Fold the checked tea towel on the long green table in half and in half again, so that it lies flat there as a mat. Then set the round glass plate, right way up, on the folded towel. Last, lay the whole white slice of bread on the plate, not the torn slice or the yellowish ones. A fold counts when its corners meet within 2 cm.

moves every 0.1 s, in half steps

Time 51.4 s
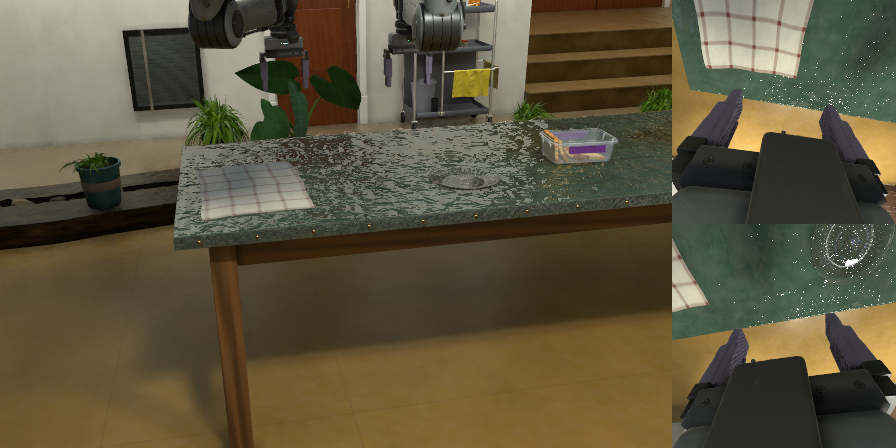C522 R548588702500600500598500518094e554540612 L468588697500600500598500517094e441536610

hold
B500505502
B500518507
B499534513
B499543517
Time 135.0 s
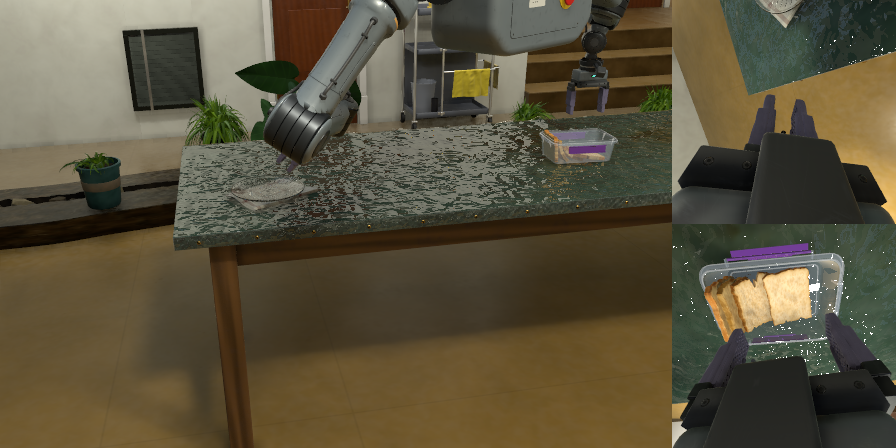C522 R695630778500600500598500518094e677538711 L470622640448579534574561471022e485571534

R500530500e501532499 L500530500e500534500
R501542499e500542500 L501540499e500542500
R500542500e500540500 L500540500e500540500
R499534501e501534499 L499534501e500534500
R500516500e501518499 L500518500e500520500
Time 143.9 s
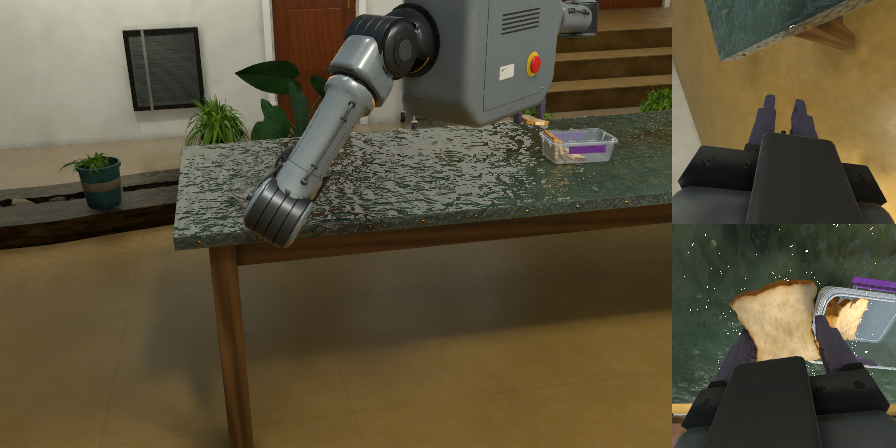C522 R649636780501600500592499539071e656551709 L450652619445579528577561479022e475602514

B509534526
B511541532
B512547538
B512553542
B513558545
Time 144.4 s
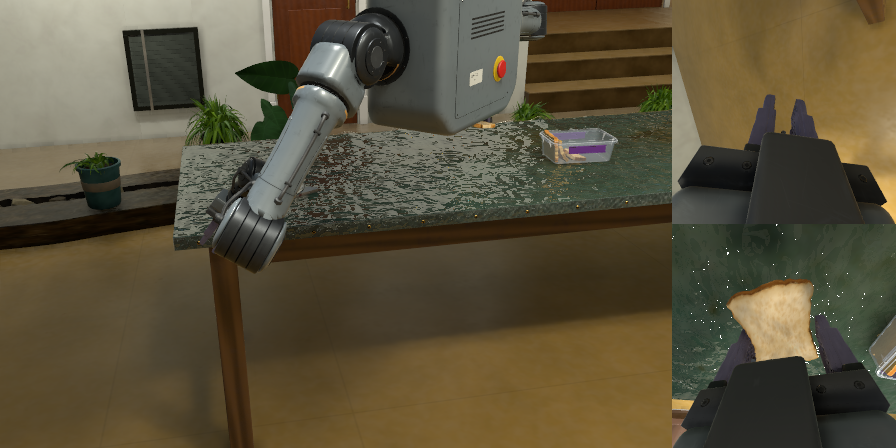C522 R604636775501600500586499551071e620551706 L426652589442579521579561489022e466602489

B514562549
B515564551
B515566552
B515567553
B515566553
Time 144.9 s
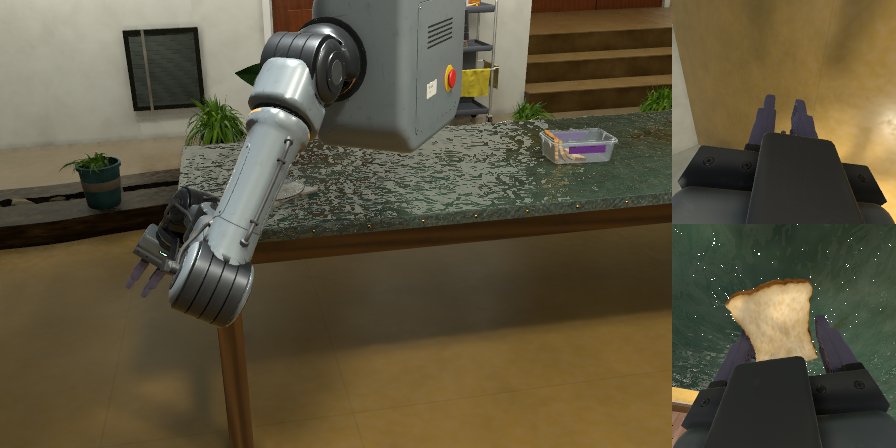C522 R537636755501600500574499567071e567551692 L400652539439579509579561505022e459602449

B515564551
B514561549
B513558546
B513553542
B512547538
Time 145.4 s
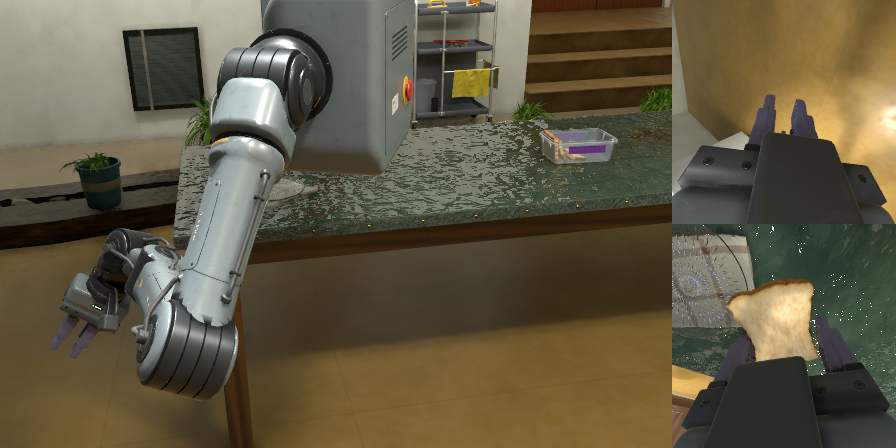C522 R480636726501600500561499579071e521551669 L385652488438579498577561519022e459602411

B510540532
B508533526
B506525520
B504517514
B503508507
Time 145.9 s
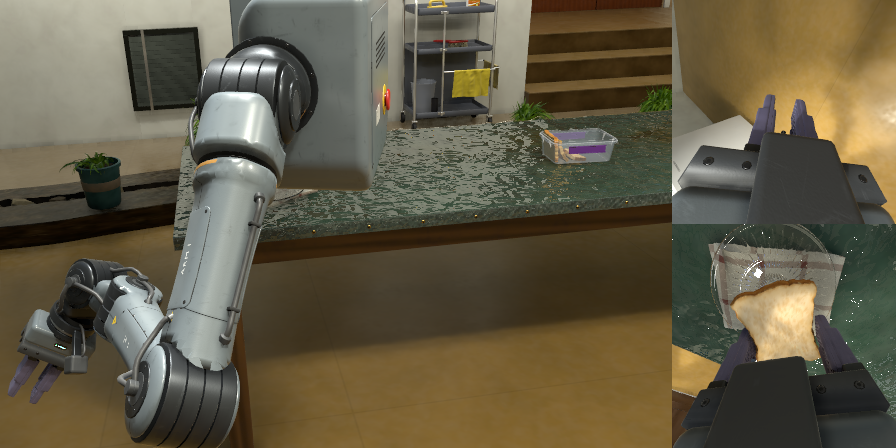C522 R454636707501600500553499585071e500551655 L381652461439579492575561526022e462602391

hold
hold
hold
hold
hold
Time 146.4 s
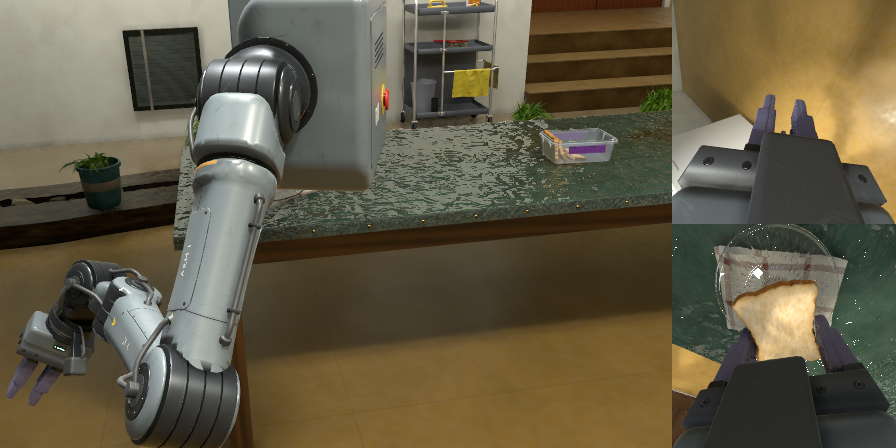C522 R453636708500600500553499585071e499551655 L381652461439579492575561526022e462602391

hold
hold
hold
R500504500
R497524500
